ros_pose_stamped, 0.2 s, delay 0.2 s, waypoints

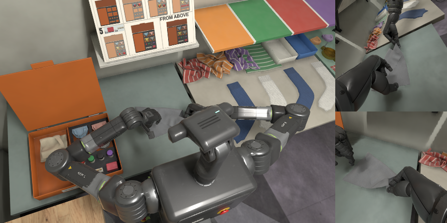R 384 -144 841, -4 50 -86, 100 9 0, 0, tips 14 42 126, 16 53 126, 6 45 63, -10 43 56, -22 42 51. L 381 34 877, 2 -3 -100, -41 91 -3, 25, tips 15 -19 124, 15 -75 125, 7 -44 74, -10 -40 66, -21 -39 60. Base. Camera -114 215 1901, 46 -23 -86, -34 -94 7
right_pose: {position: {x: 0.3835, y: -0.1437, z: 0.8410}, orientation: {x: -0.652, y: -0.712, z: -0.176, w: 0.191}}
right_gripper: {position: 0.0000}
right_thumb: {thumb_x: 0.0142, thumb_y: 0.0420, thumb_z: 0.1256}
right_index: {index_x: 0.0165, index_y: 0.0533, index_z: 0.1261}
right_middle: {middle_x: 0.0065, middle_y: 0.0448, middle_z: 0.0629}
right_ring: {ring_x: -0.0104, ring_y: 0.0431, ring_z: 0.0556}
right_little: {little_x: -0.0218, little_y: 0.0418, little_z: 0.0506}
left_pose: {position: {x: 0.3806, y: 0.0343, z: 0.8773}, orientation: {x: -0.208, y: 0.978, z: -0.015, w: 0.008}}
left_gripper: {position: 0.0251}
left_thumb: {thumb_x: 0.0149, thumb_y: -0.0190, thumb_z: 0.1242}
left_index: {index_x: 0.0153, index_y: -0.0745, index_z: 0.1253}
left_middle: {middle_x: 0.0065, middle_y: -0.0436, middle_z: 0.0743}
left_ring: {ring_x: -0.0099, ring_y: -0.0402, ring_z: 0.0662}
left_little: {little_x: -0.0214, little_y: -0.0389, little_z: 0.0597}
base: {forward: 0.0000, left: 0.0000, turn_left: 0.000}

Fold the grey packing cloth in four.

right_pose: {position: {x: 0.3837, y: -0.1436, z: 0.8410}, orientation: {x: -0.653, y: -0.711, z: -0.177, w: 0.192}}
right_gripper: {position: 0.0006}
right_thumb: {thumb_x: 0.0164, thumb_y: 0.0592, thumb_z: 0.1198}
right_index: {index_x: 0.0191, index_y: 0.0356, index_z: 0.1194}
right_middle: {middle_x: 0.0065, middle_y: 0.0448, middle_z: 0.0628}
right_ring: {ring_x: -0.0106, ring_y: 0.0428, ring_z: 0.0557}
right_little: {little_x: -0.0214, little_y: 0.0417, little_z: 0.0505}
left_pose: {position: {x: 0.3524, y: 0.0288, z: 0.8756}, orientation: {x: -0.135, y: 0.991, z: -0.015, w: 0.007}}
left_gripper: {position: 0.0248}
left_thumb: {thumb_x: 0.0144, thumb_y: -0.0190, thumb_z: 0.1238}
left_index: {index_x: 0.0154, index_y: -0.0749, index_z: 0.1252}
left_middle: {middle_x: 0.0065, middle_y: -0.0436, middle_z: 0.0744}
left_ring: {ring_x: -0.0099, ring_y: -0.0403, ring_z: 0.0656}
left_little: {little_x: -0.0210, little_y: -0.0390, little_z: 0.0590}
base: {forward: -0.0006, left: 0.0000, turn_left: 0.000}
